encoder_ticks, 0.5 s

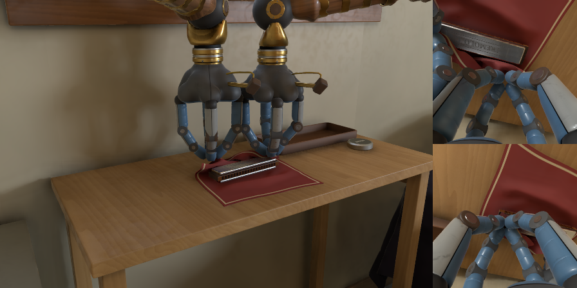R joints -5 37 -82 71 37 -79 -7, 461 210 805, -1 0 -100, 10 99 0, 6, tips 0 -13 177, 13 0 176, 0 12 176, -12 -1 176. L joints -86 -41 57 103 34 -79 24, 455 341 811, 0 -1 -100, -100 10 0, 8, tips 0 14 178, 15 0 178, 0 -13 178, -15 0 178. Torso joints 578. Base. Camera -301 459 1059, 94 -16 -29, -18 -98 -1
1989,2465,1114,2851,2471,1150,1970,6,0,-13,177,13,0,176,0,12,176,-12,-1,176,1074,1581,2694,3222,2437,1144,2323,8,0,14,178,15,0,178,0,-13,178,-15,0,178,578,0,0,2048

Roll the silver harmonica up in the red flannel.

1990,2465,1112,2851,2468,1152,1970,0,0,-8,175,7,0,174,0,5,174,-5,0,174,1054,1599,2709,3166,2430,1173,2303,12,0,15,179,16,0,179,0,-15,179,-16,0,179,578,0,0,2048
